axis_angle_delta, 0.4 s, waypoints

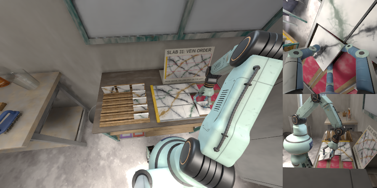R 324 -300 51, -42 0 -91, 91 0 -42, 60, tips 0 -38 146, 33 19 147, -33 19 147. Base. Head -6 57. Camera 37 203 710, 54 -5 -84, -10 -100 0

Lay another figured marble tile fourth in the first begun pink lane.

position: 0.8 0.0 0.0; rotation: 0.04 -1.00 0.02 0.1; gripper: 5.9; thumb: 0.0 0.0 0.0; index: 0.0 -0.1 0.0; middle: 0.0 0.0 0.0
base: 0.0 0.0 0.0
head: 0.2 0.0
